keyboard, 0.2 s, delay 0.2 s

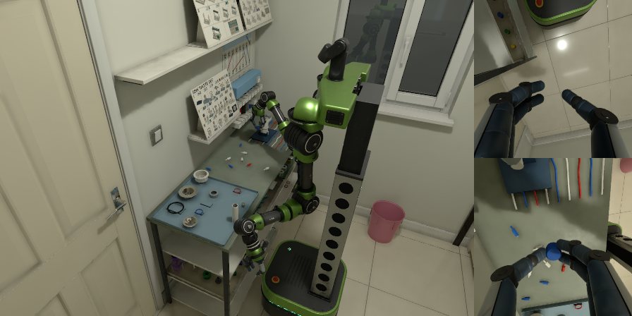R 144 1008 1881, 4 100 -3, 86 -5 -50, 14, tips 0 -17 145, 12 13 146, -12 14 146. L 81 1216 895, 0 100 0, 68 0 -73, 26, tips 0 22 146, 12 -21 146, -12 -21 146. Base. Camera 1980, 0 56 83, 100 0 0

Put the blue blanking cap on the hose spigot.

R> d11 r10 w52 e3 x14 L> x1
